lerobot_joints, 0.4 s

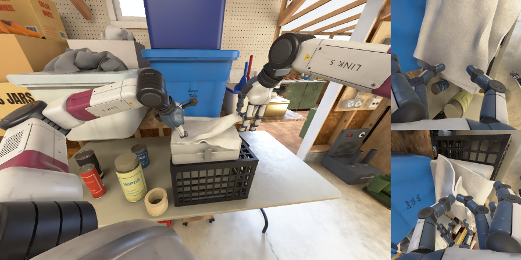R joints 116 -9 90 51 109 66 8, 608 216 1249, 30 50 -81, -50 -64 -58, 0, tips 0 -10 145, 23 78 145, 0 7 148, -23 77 145. L joints 132 84 74 134 75 86 -82, 470 390 1177, 62 15 -77, -47 -72 -52, 42, tips 0 31 145, 23 -102 129, 0 -29 147, -23 -99 132. Torso joints 249. Head 38 28. Camera 125 57 1420, 69 55 -47, 62 -79 0
{"right_j1.pos": 115.6, "right_j2.pos": -8.7, "right_j3.pos": 89.8, "right_j4.pos": 50.9, "right_j5.pos": 108.9, "right_j6.pos": 65.7, "right_j7.pos": 8.2, "right_grip.pos": 0, "right_thumb_x.pos": 0.0, "right_thumb_y.pos": -9.7, "right_thumb_z.pos": 145.2, "right_index_x.pos": 23.0, "right_index_y.pos": 77.8, "right_index_z.pos": 144.8, "right_middle_x.pos": 0.0, "right_middle_y.pos": 7.2, "right_middle_z.pos": 147.9, "right_ring_x.pos": -23.0, "right_ring_y.pos": 77.3, "right_ring_z.pos": 145.1, "left_j1.pos": 132.5, "left_j2.pos": 83.6, "left_j3.pos": 74.0, "left_j4.pos": 133.9, "left_j5.pos": 74.7, "left_j6.pos": 86.1, "left_j7.pos": -81.7, "left_grip.pos": 33, "left_thumb_x.pos": 0.0, "left_thumb_y.pos": 30.7, "left_thumb_z.pos": 145.0, "left_index_x.pos": 23.0, "left_index_y.pos": -102.2, "left_index_z.pos": 129.0, "left_middle_x.pos": 0.0, "left_middle_y.pos": -29.0, "left_middle_z.pos": 146.7, "left_ring_x.pos": -23.0, "left_ring_y.pos": -99.1, "left_ring_z.pos": 132.2, "t1.pos": 248.6, "pan.pos": 38.2, "tilt.pos": 28.1}

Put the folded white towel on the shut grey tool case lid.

{"right_j1.pos": 115.6, "right_j2.pos": -8.7, "right_j3.pos": 89.8, "right_j4.pos": 51.0, "right_j5.pos": 108.9, "right_j6.pos": 65.7, "right_j7.pos": 8.2, "right_grip.pos": 0, "right_thumb_x.pos": 0.0, "right_thumb_y.pos": 17.8, "right_thumb_z.pos": 128.1, "right_index_x.pos": 23.0, "right_index_y.pos": 77.9, "right_index_z.pos": 144.8, "right_middle_x.pos": 0.0, "right_middle_y.pos": -34.9, "right_middle_z.pos": 117.1, "right_ring_x.pos": -23.0, "right_ring_y.pos": 78.0, "right_ring_z.pos": 145.1, "left_j1.pos": 132.4, "left_j2.pos": 83.9, "left_j3.pos": 74.0, "left_j4.pos": 130.7, "left_j5.pos": 79.9, "left_j6.pos": 85.2, "left_j7.pos": -76.5, "left_grip.pos": 33, "left_thumb_x.pos": 0.0, "left_thumb_y.pos": 30.9, "left_thumb_z.pos": 145.0, "left_index_x.pos": 23.0, "left_index_y.pos": -102.3, "left_index_z.pos": 128.9, "left_middle_x.pos": 0.0, "left_middle_y.pos": -28.8, "left_middle_z.pos": 146.7, "left_ring_x.pos": -23.0, "left_ring_y.pos": -102.2, "left_ring_z.pos": 129.4, "t1.pos": 248.6, "pan.pos": 38.2, "tilt.pos": 28.1}
